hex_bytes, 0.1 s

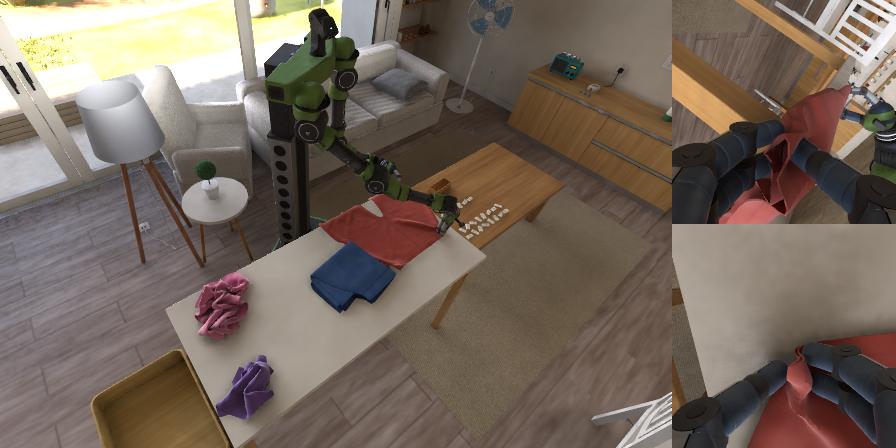R 620 1342 1176, 0 100 -1, -78 -1 -62, 11, tips 0 -5 146, 12 21 146, -12 25 146. L 429 1388 1550, 34 29 -90, 53 -85 -7, 1, tips 0 10 146, 12 -9 147, -12 -8 147. Base. Camera 2140, 4 75 66, 100 -5 0

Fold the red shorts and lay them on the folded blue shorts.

800800800800800800FFF80085F7BA80079D7DB8007987E1800800800800800800FFC80080080080080F80480080C804800800800
